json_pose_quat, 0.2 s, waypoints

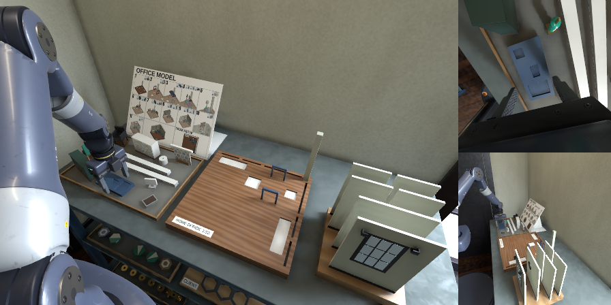R 446 302 42, 0 0 -100, 99 -12 0, 74. Base. Camera 61 -262 660, 71 28 -65, 37 -93 1
{"arm": {"position": [0.446, 0.302, 0.042], "rotation": [0.001, -0.749, -0.663, 0.001], "gripper": 0.074}, "base": [0.000, 0.000, 0.000]}

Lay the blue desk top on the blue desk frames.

{"arm": {"position": [0.451, 0.317, 0.041], "rotation": [0.002, -0.747, -0.665, 0.001]}}
